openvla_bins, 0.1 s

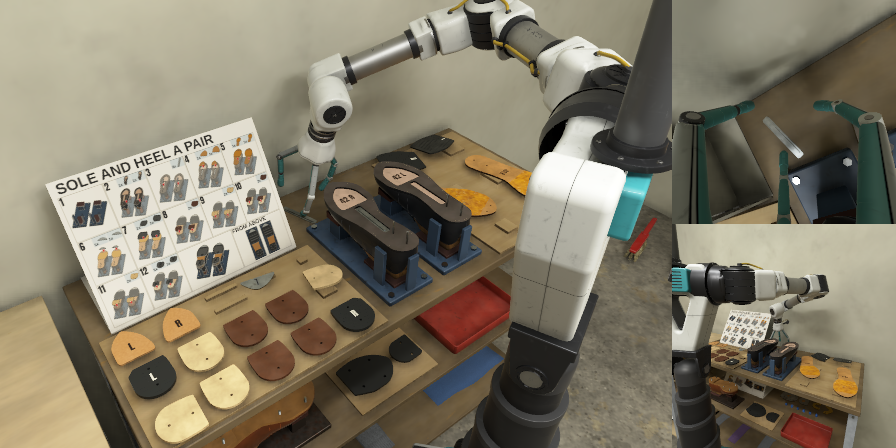R -82 -73 1347, -25 59 77, 88 47 -8, 102, tips 0 -57 200, 50 29 200, -50 28 199. Base. Camera 823, 0 -78 -62

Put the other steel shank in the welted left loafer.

127 129 127 127 129 130 124 128 133 128 124 126 128 132 126 128 128 128 128
